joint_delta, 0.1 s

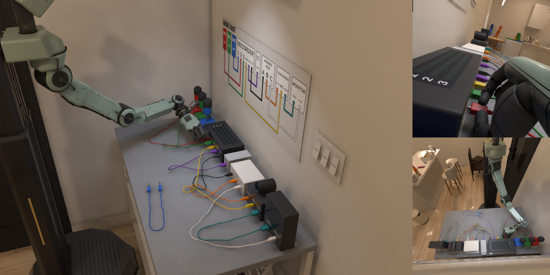R joints -26 39 48 -62 -98 124, 735 74 832, 39 -37 -84, -13 -93 35, 2, tips 20 40 128, 26 68 130, 8 54 76, -14 52 67. Torso joints 601. Base. Camera 211 -1566 1894, 26 81 -52, 95 -32 -1

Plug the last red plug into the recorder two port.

R503512479502507507498t505517491i502486491m500500500r500500500
